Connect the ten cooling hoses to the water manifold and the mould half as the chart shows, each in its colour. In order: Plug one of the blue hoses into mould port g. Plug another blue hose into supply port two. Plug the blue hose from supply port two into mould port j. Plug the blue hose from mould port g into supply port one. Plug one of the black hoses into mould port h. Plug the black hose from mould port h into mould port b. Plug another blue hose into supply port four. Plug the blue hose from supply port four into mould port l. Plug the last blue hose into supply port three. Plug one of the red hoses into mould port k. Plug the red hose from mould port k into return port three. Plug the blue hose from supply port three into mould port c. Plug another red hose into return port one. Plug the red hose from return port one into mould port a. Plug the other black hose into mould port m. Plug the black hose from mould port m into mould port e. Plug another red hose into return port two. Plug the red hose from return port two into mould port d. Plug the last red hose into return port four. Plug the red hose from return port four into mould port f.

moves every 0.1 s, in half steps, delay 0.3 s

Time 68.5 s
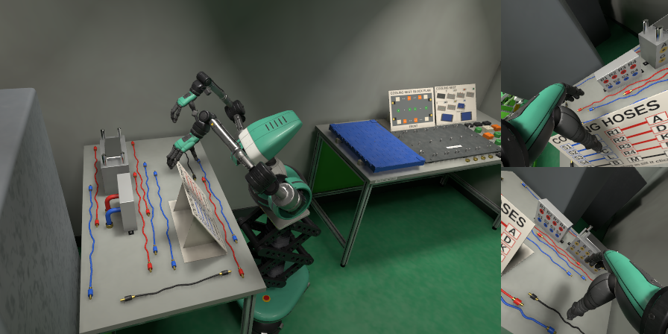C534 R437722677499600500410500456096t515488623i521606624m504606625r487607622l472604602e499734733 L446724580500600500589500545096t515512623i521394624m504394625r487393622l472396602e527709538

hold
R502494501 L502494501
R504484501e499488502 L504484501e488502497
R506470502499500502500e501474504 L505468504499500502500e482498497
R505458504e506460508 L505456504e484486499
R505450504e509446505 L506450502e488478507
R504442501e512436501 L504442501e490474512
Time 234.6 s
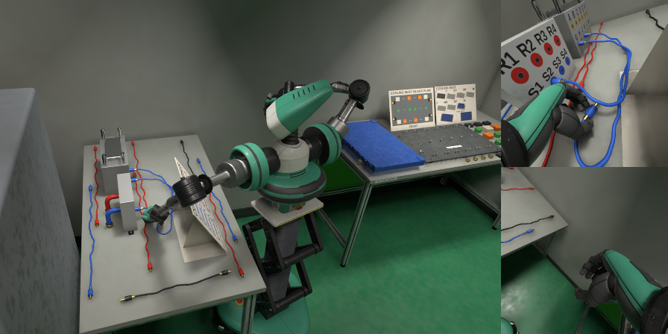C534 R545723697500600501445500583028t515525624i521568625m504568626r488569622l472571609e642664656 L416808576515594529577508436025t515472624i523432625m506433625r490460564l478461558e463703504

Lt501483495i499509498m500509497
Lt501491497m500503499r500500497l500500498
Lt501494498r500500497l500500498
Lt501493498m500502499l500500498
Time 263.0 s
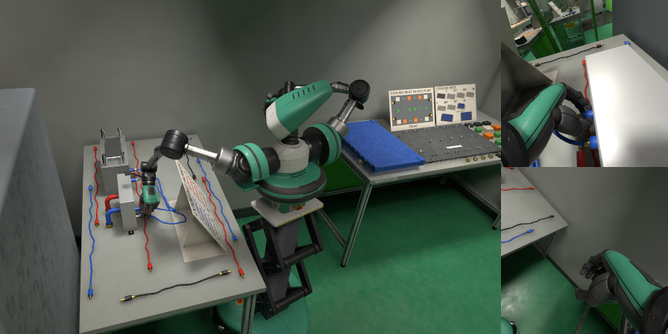C534 R545723697500600501445500583028t515525624i521568625m504568626r488569622l472571609e642664656 L399797574471593478446503584013t514467624i524441626m506437626r490457556l478458551e440695565

hold
L494500498500502500500
hold
L494500498500502502500
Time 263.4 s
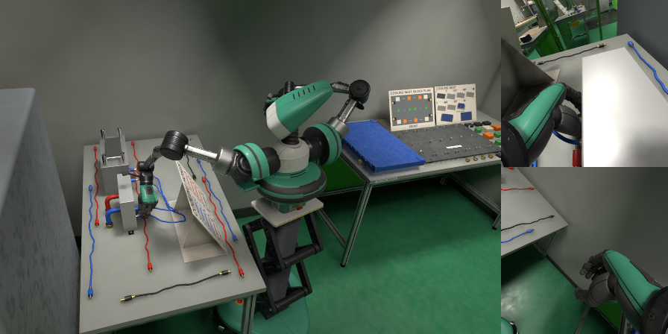C534 R546723697500600500445500583028t515525624i521568625m504568626r488569622l472571609e642664656 L397797574472593477443503582013t513467624i524442626m506437626r490457556l478458551e440696566

hold
hold
hold
L496500500t503486496i499506498m500508497
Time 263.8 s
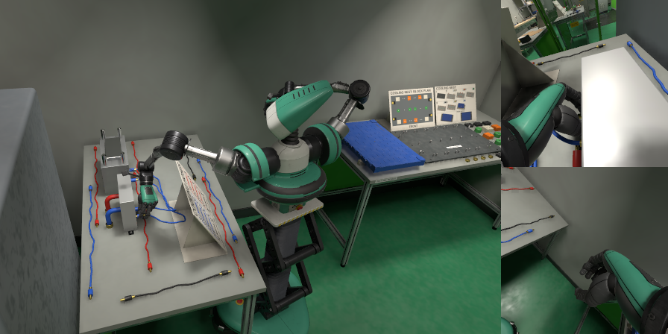C534 R546723697500600500445500583028t515525624i521568625m504568626r488569622l472571609e642664656 L397797574472593478444503583013t513467624i524442626m506437626r490457556l478458551e440696566

L500500500502498502500t500501500i500501500m500501500
L508502504502492508500i500499500m500499500
L516504506504486514500t500501500i500499500m500499500
L522506508504482518500t500501500i500498500m500498500
L524504508504480520500t500502500i499498500m500497500
L524504508502478520500t501504499i499494499m500497499r500501504l501502502
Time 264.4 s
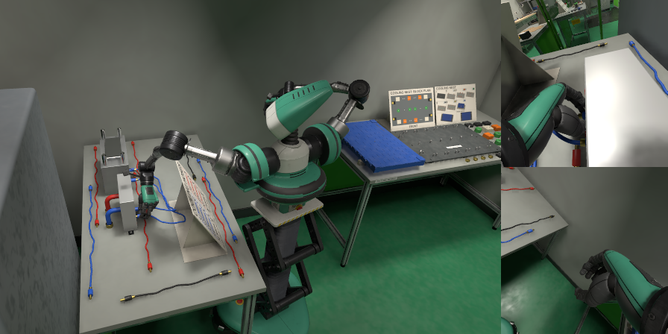C534 R545723697500600501445500583028t515525624i521568625m504568626r488569622l472571609e642664656 L399797575468592478440499580017t513469625i524439626m506436626r490457556l478458551e440695565

L522504506502480518500m500499499l500501502
L514502502502486512500t501502500i500496500r500502507l501502505
L506500502i501499500m501500500l500501504
Lr500499503
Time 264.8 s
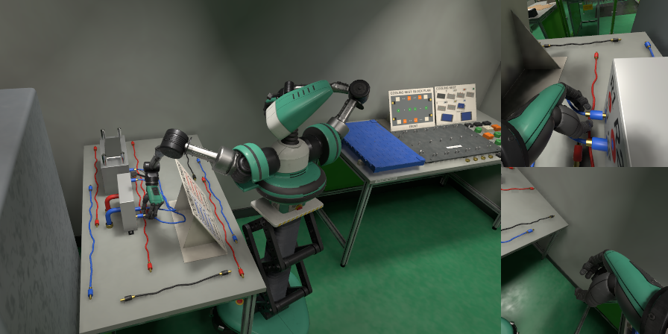C534 R545723697500600500445500583028t515525624i521568625m504568626r488569622l472571609e642664656 L403798576459588474430488570024t514472624i523435625m506433625r490458559l478459553e441693565

Lr500500502l500500502
Lt501499500r500501503l501500503
Lt501495500i500504500m500505500
hold
Lt500495500i500505500m500505500
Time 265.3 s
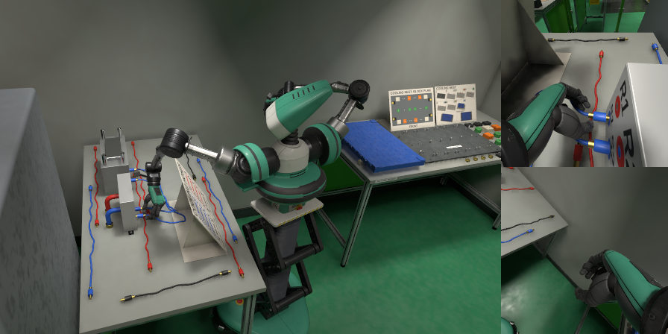C534 R545723697500600501445500583028t515525624i521568625m504568626r488569622l472571609e642664656 L404798576458587474429486569025t514473624i524434625m507433625r490459564l478461557e441693565

Lt500496500i500505500m500505500
Lt500496500i500505500m500505500
Lt500501500i500505500m500506500
Li500505500m500506499
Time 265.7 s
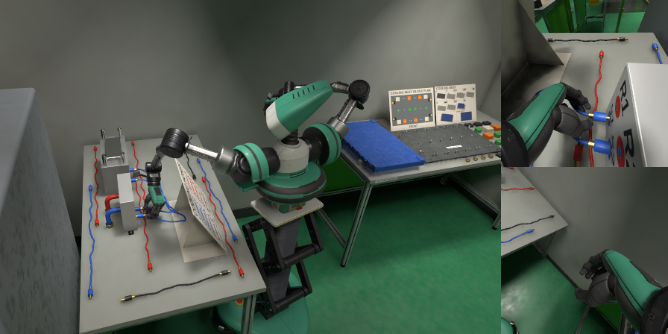C534 R545723697500600501445500583028t515525624i521568625m504568626r488569622l472571609e642664656 L404798576458587474429486569016t515468624i524438625m507438626r490460566l479461559e441693565

Li500505500m500507499
Li500505500m499507499
Li500505500m499507500
Li500506499m500507499
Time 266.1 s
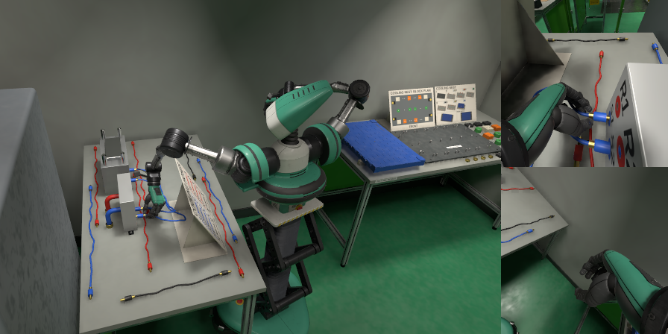C534 R545723697500600500445500583028t515525624i521568625m504568626r488569622l472571609e642664656 L404798576458587474429486569011t515470625i524445626m507443626r490460566l479461559e441693565

Lm500507499
Lt501492499i499503499m500504498
Lt502486497i497505498m499506496r500500498l500500498
Lt502481495i497508497m499508495r500500497
